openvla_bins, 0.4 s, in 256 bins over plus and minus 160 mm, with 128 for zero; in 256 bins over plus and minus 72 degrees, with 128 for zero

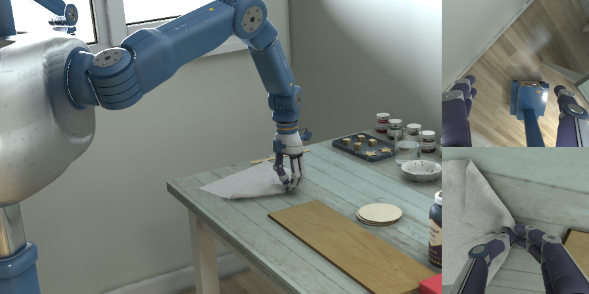R 180 97 1846, 7 94 34, 65 22 -73, 0, tips 0 -7 146, 12 6 147, -12 7 147. L -442 -163 2103, 7 94 34, 95 4 -32, 126, tips 0 75 145, 12 -74 147, -12 -74 147. Camera 759, -8 -94 -34

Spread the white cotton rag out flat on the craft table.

124 100 120 125 96 116 37 128 121 128 128 133 128 128 133 129 128 128 128 128 128 128 255 128 128 128 128 128 128 128 128 128
